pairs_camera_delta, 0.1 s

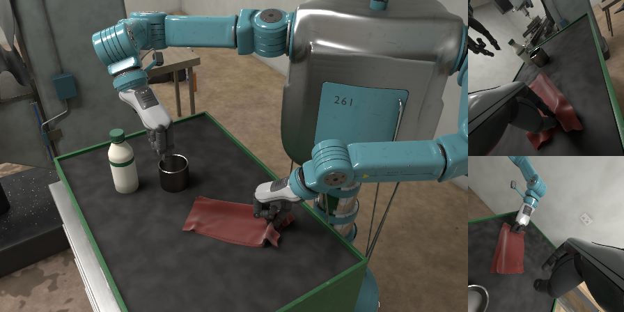R -149 -9 854, -1 79 61, 60 49 -63, 12, tips 15 28 124, 15 66 125, 6 44 74. L 82 142 911, 0 79 61, 96 18 -24, 0, tips 16 -37 125, 20 -52 126, 6 -43 71. Camera 687, 0 -80 -61

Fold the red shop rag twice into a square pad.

R: position x=+0 y=+0 z=+0 grip=-1 thumb thumb_x=+0 thumb_y=+0 thumb_z=+0 index index_x=+0 index_y=+0 index_z=+0 middle middle_x=+0 middle_y=+0 middle_z=+0 | L: position x=+2 y=-20 z=-17 rotation rx=+0.0 ry=-0.1 rz=+0.1 grip=+1 thumb thumb_x=+0 thumb_y=-15 thumb_z=-5 index index_x=-1 index_y=+14 index_z=-6 middle middle_x=+0 middle_y=+0 middle_z=-3
